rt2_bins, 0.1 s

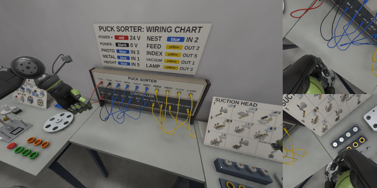R 349 -305 326, -3 87 -49, 37 -44 -82, 14, tips 17 27 106, 17 67 108, 7 44 74, -10 40 66, -21 39 59. L 350 301 327, -4 -87 -49, -37 -44 82, 13, tips 17 -27 106, 17 -68 108, 6 -43 74, -10 -40 66, -22 -40 59. Base. Head 15 35. Camera 106 23 612, 79 21 -57, 26 -97 0

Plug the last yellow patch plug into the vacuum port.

0 128 128 128 128 128 128 218 128 128 128 128 128 128 128 128 128 128 128 128 128 128 128 127 128 128 128 128 128 219 128 128 128 128 128 128 128 128 128 128 128 128 128 128 128 128 128 128 128 128
